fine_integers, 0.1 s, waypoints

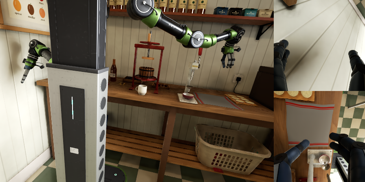R 459 -853 1202, -8 -14 -99, -98 -16 10, 43, tips 0 -31 145, 12 30 146, -12 30 146. L 137 598 1002, 9 61 -79, -75 -48 -46, 126, tips 0 75 145, 12 -74 147, -12 -74 147. Camera -713 -379 1263, 94 15 -29, 19 -98 10
45851,-85294,120237,22742,-19304,506,4317,0,-3054,14538,1151,2973,14644,-1152,2972,14644,13743,59831,100223,-22560,10615,2443,12610,0,7518,14543,1151,-7409,14653,-1151,-7409,14653

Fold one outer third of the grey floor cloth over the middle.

44589,-84948,119180,21394,-22603,-34,4264,0,-3081,14543,1152,2976,14629,-1152,2976,14629,13830,59819,100224,-22520,10771,2343,12610,0,7519,14542,1152,-7410,14652,-1151,-7410,14652
